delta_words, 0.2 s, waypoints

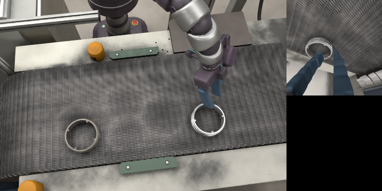R 263 894 326, 30 93 -23, 59 1 81, 40. Camera 983, -1 94 34, 100 1 0

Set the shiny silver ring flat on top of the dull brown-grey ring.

R right 4 down 12 near 6 tipaway 0
